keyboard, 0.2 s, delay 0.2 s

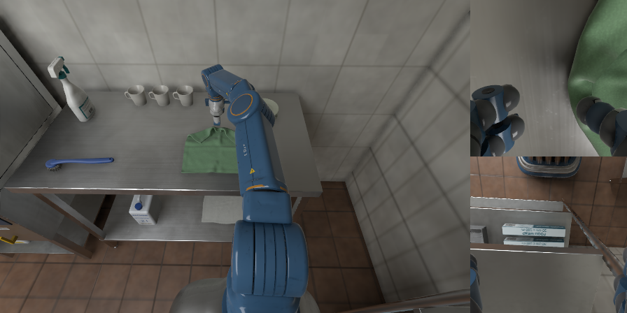R 399 535 -70, 0 100 0, 2 0 100, 115, tips 0 -72 116, 15 70 117, -15 70 117. L -75 664 750, 0 99 17, -2 17 -98, 45, tips 0 35 116, 15 -33 117, -15 -32 117. Camera 1635, 0 79 62, 100 0 0

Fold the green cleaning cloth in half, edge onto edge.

L> a2 r14
